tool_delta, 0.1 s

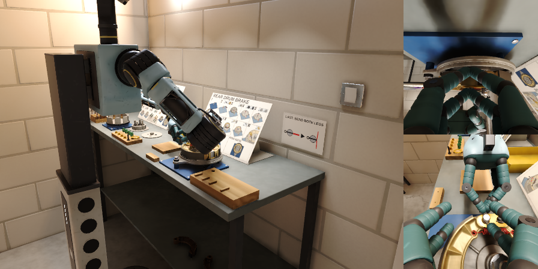R -72 411 1311, -49 56 67, 80 0 59, 54, tips 19 -35 131, 19 35 131, -19 33 130, -19 -35 131. L -76 444 1366, 46 64 -62, 80 0 60, 0, tips 19 5 131, 19 -7 132, -19 -6 131, -19 2 129. Base. Camera 527, 0 29 96, 100 0 0

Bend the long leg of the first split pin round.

R505500507500501500499t500501500i500500500m500502501r500500500 L500500504500501500501t500494497i500511496m500509496r500495498 B500500500
